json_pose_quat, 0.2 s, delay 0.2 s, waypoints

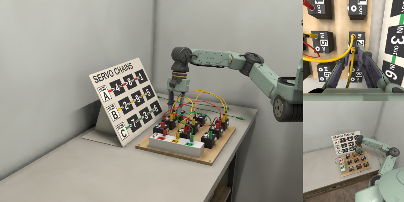R 691 18 76, 0 18 -98, 100 1 0, 22. Base. Camera 175 1448 604, 38 -87 -30, -91 -41 3
{"arm": {"position": [0.691, 0.018, 0.076], "rotation": [0.063, -0.702, -0.706, -0.064], "gripper": 0.022}, "base": [0.000, 0.000, 0.000]}

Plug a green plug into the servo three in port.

{"arm": {"position": [0.690, 0.018, 0.123], "rotation": [0.064, -0.702, -0.706, -0.064]}}
